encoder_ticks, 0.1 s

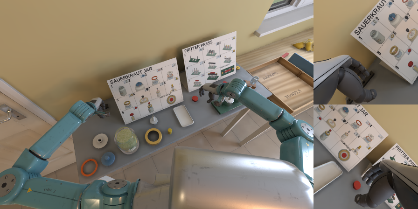R joints 80 36 -68 96 61 -67 24, 582 -117 152, 4 1 -100, 84 54 4, 40, tips 15 19 124, 21 74 126, 4 74 125. L joints 37 92 -28 120 63 -64 50, 457 445 174, 2 1 -100, -97 -24 -2, 39, tips 16 -21 124, 21 -74 125, 4 -75 125. Torso joints 296. Base. Camera 81 110 846, 54 6 -84, 5 -100 -4
2961,2463,1277,3143,2742,1289,2321,40,15,19,124,21,74,126,4,74,125,2467,3095,1730,3417,2770,1324,2617,39,16,-21,124,21,-74,125,4,-75,125,296,0,0,2048

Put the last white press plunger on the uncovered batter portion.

2961,2388,1260,3152,2699,1261,2378,40,15,19,124,21,74,126,4,74,125,2432,3116,1686,3337,2756,1426,2607,32,15,-20,124,21,-75,125,4,-74,125,296,0,0,2048
